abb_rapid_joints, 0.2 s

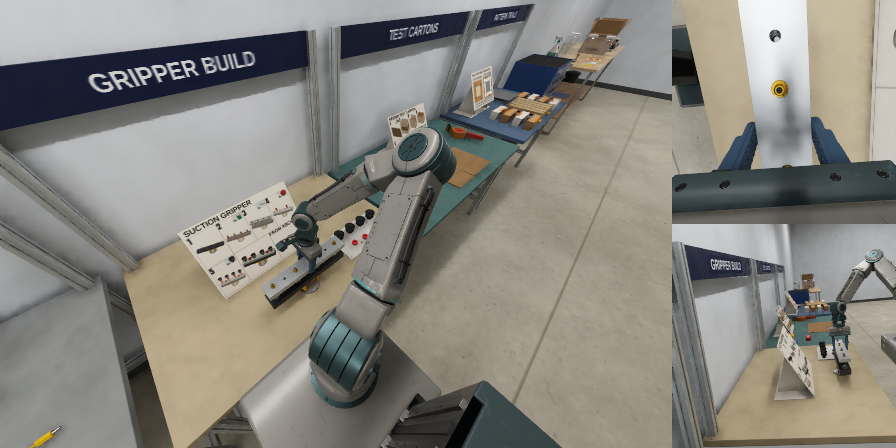R joints 78 51 65 134 -64 44 -56, 385 -125 142, 0 12 -99, 100 0 0, 56. Torso joints 615. Base. Camera -17 96 826, 51 -46 -73, -67 -74 0
MoveAbsJ [78.3,51.1,64.7,133.5,-64.2,43.5,-56.4], vmax, fine, tool0;
g_MoveTo 55.9;
Set_torso [614.7];
Set_base [0.0,0.0,0.0];

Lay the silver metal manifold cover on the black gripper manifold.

MoveAbsJ [77.7,51.4,63.8,133.6,-65.0,42.9,-55.7], vmax, fine, tool0;
g_MoveTo 45.5;
